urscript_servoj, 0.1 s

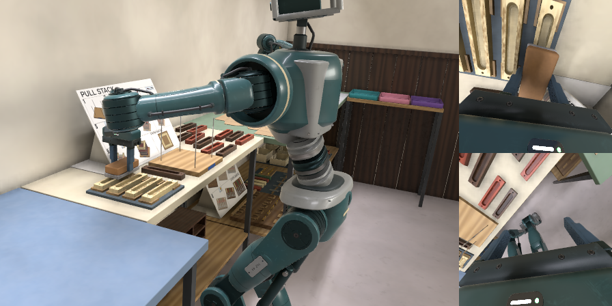R joints 104 86 -81 133 -74 106 -105, 291 -332 231, 1 -1 -100, -42 -91 1, 110. L joints 76 50 -85 97 80 -85 -35, 476 246 52, 0 0 -100, 99 13 0, 49. Torso joints 364. Base. Camera -401 1114 493, 47 -83 -30, -86 -51 6
servoj([1.8150, 1.4939, -1.4145, 2.3278, -1.2909, 1.8513, -1.8322]) # right
rq_move(0) # right
servoj([1.3270, 0.8744, -1.4905, 1.6984, 1.4033, -1.4790, -0.6107]) # left
rq_move(142) # left
set_torso([0.364])
set_base([0.000, 0.000, 0.0000])

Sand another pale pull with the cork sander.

servoj([1.8171, 1.4900, -1.4128, 2.3240, -1.2878, 1.8549, -1.8310]) # right
servoj([1.3142, 1.0185, -1.4917, 1.7047, 1.4173, -1.4520, -0.7443]) # left
rq_move(170) # left
set_torso([0.363])
set_base([0.000, 0.000, 0.0006])
